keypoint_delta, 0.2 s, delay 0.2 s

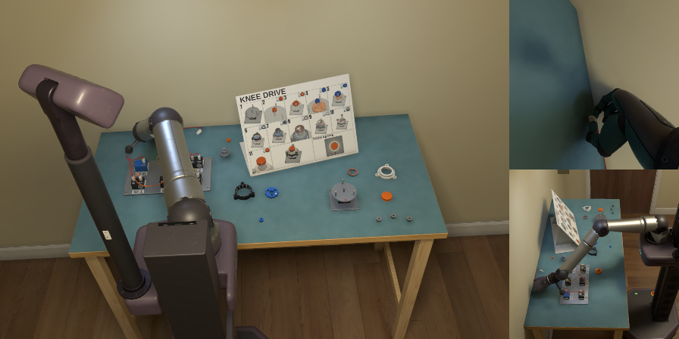R -469 1420 1574, 42 83 38, -54 -10 83, 0, tips 18 35 106, 19 54 109, 7 44 64, -10 41 57, -21 41 51. Base. Camera 1429, -5 72 69, 100 7 0

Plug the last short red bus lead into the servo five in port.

R509439491504500494500499502t500505498i501495497m500501500r500502499l501500500 B500500500
